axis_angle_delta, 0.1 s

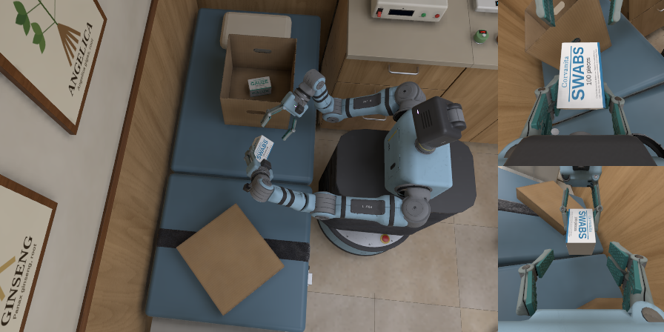R 520 -68 873, 55 66 -52, 82 -29 49, 90. L 573 31 839, 13 -74 -66, -83 28 -49, 59. Camera 523 546 2211, 5 -33 -94, -99 -10 -2

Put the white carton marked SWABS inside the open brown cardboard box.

right position: 0.0 0.0 0.0; rotation: 0.69 0.08 0.72 0.6
left position: 0.0 0.1 0.0; rotation: -0.71 -0.01 0.71 0.3; gripper: 5.7
